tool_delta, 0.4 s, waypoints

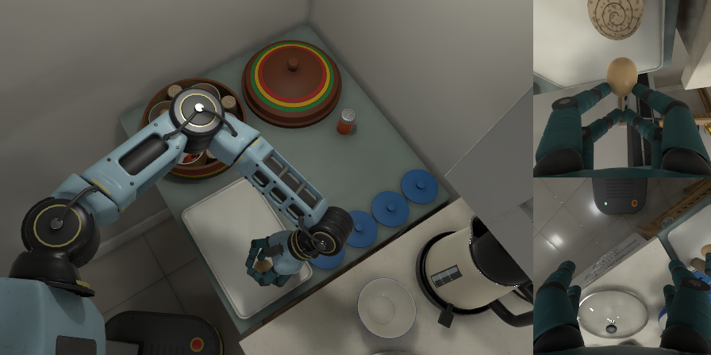R -40 800 -73, 0 100 0, 8 0 100, 112, tips 19 -66 131, 19 66 131, -19 66 131, -19 -66 131. L -19 934 181, -60 79 -13, 20 -1 -98, 23, tips 18 19 131, 19 -20 131, -19 -6 128, -19 8 128. Base. Camera 1898, 0 93 38, 100 0 0

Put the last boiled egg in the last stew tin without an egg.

R501500500500500500500 L443350511537498546485t500491497i500514495m500501500r500498499 B500500500
